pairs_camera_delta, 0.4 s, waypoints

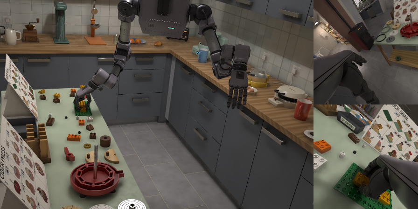R -444 18 2003, -11 91 40, -95 3 -31, 25, tips 14 26 124, 22 66 125, 5 66 124, -12 43 56, -28 40 51. L 334 -18 1503, -10 91 40, 18 -38 91, 96, tips 15 12 123, 26 -105 124, 5 -106 125, -16 -106 122, -40 -102 103. Base. Camera 1730, 10 -91 -40

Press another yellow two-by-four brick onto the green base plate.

R: position x=+1 y=+1 z=+1 rotation rx=+0.1 ry=+0.0 rz=-0.1 grip=+2 thumb thumb_x=+0 thumb_y=-1 thumb_z=+0 index index_x=+0 index_y=+1 index_z=+0 middle middle_x=+0 middle_y=+1 middle_z=+0 ring ring_x=+0 ring_y=+0 ring_z=+0 little little_x=+0 little_y=-1 little_z=+0 | L: position x=+0 y=+0 z=+0 | base forward=+0 left=+0 turn_left=+0.0
